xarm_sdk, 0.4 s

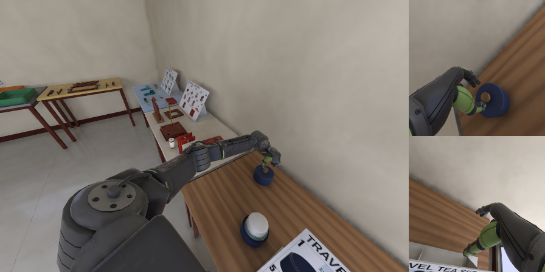R 415 -224 332, 1 -2 -100, 90 -43 2, 94, tips 15 -8 124, 24 101 126, 7 101 125, -10 40 66, -21 39 60. L 672 147 118, 3 0 -100, -86 50 -2, 43, tips 15 -18 124, 23 -76 125, 6 -76 125, -10 -40 66, -22 -39 60. Base. Camera 86 60 694, 56 55 -62, 70 -72 0
right.set_servo_cartesian([414.7, -224.2, 331.5, 178.7, 0.9, 64.3])
right.set_gripper_position(831)
right.move_thumb(14.9, -7.7, 124.4)
right.move_index(24.2, 101.1, 125.8)
right.move_middle(6.6, 101.3, 125.4)
right.move_ring(-9.7, 40.0, 66.0)
right.move_little(-21.4, 38.8, 59.8)
left.set_servo_cartesian([671.7, 147.3, 118.4, -178.7, 0.9, -120.2])
left.set_gripper_position(384)
left.move_thumb(15.1, -17.6, 124.1)
left.move_index(23.4, -75.7, 124.9)
left.move_middle(5.9, -76.3, 124.9)
left.move_ring(-9.9, -40.0, 66.1)
left.move_little(-21.6, -39.0, 59.9)
base.move(0.0, 0.0, 0.0)

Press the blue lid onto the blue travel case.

right.set_servo_cartesian([415.0, -224.2, 331.4, 178.7, 0.8, 64.3])
right.move_thumb(14.9, -7.7, 124.5)
right.move_index(24.1, 101.1, 125.8)
right.move_middle(6.6, 101.2, 125.4)
right.move_ring(-9.8, 40.0, 65.6)
right.move_little(-21.2, 38.8, 59.9)
left.set_servo_cartesian([669.5, 150.3, 97.7, -178.8, 0.9, -120.2])
left.set_gripper_position(387)
left.move_thumb(15.2, -17.3, 124.1)
left.move_index(23.4, -75.8, 124.9)
left.move_middle(5.9, -76.5, 124.9)
left.move_ring(-9.9, -40.1, 65.4)
left.move_little(-21.3, -39.0, 60.0)
base.move(0.1, 0.0, 0.0)
